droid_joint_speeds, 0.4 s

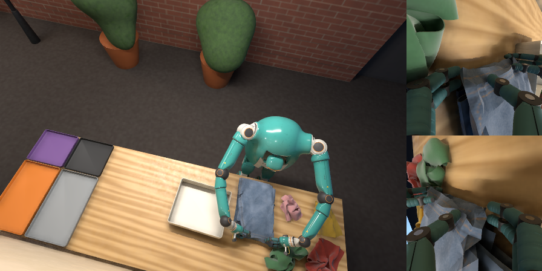R joints 64 32 -48 47 -75 62 -88, 618 -88 847, 14 71 -69, 14 -71 -69, 41, tips 0 -30 146, 12 29 147, -12 27 147. L joints 73 35 -73 46 -50 53 -93, 622 72 849, 14 -71 -69, -15 -70 69, 40, tips 0 29 146, 12 -29 147, -12 -28 147. Torso joints 486. Base. Camera 833 -421 2483, -48 -6 -87, -22 97 5

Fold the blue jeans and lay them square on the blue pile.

[0.00, 0.00, 0.00, 0.00, 0.00, 0.00, 0.00, 0.81, 0.000, 0.015, 0.000, 0.000, -0.014, 0.000, 0.000, -0.018, 0.000, 0.00, 0.00, 0.00, 0.00, 0.00, 0.00, 0.00, 0.80, 0.000, -0.015, 0.000, 0.000, 0.014, 0.000, 0.000, 0.015, 0.000, 0.000, 0.000, 0.000, 0.000]
